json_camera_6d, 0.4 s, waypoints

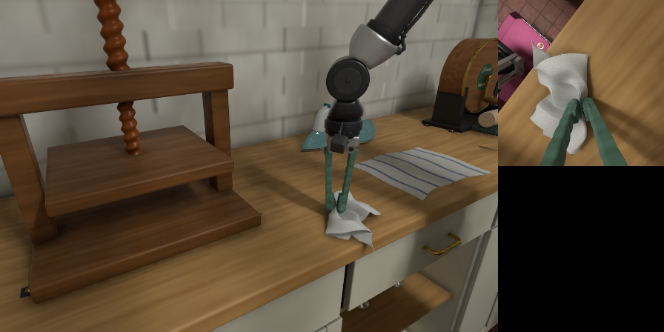R 184 81 674, 3 92 39, -99 -3 13, 2. Camera 372, -2 -92 -39
{"arm": {"position": [0.184, 0.081, 0.674], "rotation": [-0.133, 0.392, -0.910, -0.991, -0.029, 0.132], "gripper": 0.002}}

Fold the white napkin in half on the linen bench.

{"arm": {"position": [0.194, 0.089, 0.657], "rotation": [0.125, 0.384, -0.915, -0.992, 0.069, -0.107], "gripper": 0.005}}
